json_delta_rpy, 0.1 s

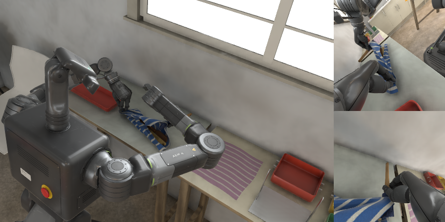R 531 -100 858, 0 4 -100, 89 -46 -2, 0, tips 33 56 118, 17 59 125, 4 35 115, -10 43 56, -22 42 51. L 505 166 822, 0 -7 -100, 10 99 -7, 0, tips 13 -44 124, 25 -50 126, 7 -54 127, -10 -43 56, -22 -42 51. Base. Camera -319 -608 1757, 65 41 -64, 58 -81 7

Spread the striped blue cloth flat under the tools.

{"right": {"position": {"x": 1.0, "y": -0.2, "z": 0.1}, "rotation": {"roll": 0.0, "pitch": -0.2, "yaw": -0.7}}, "left": {"position": {"x": -0.8, "y": 0.3, "z": 0.7}}}
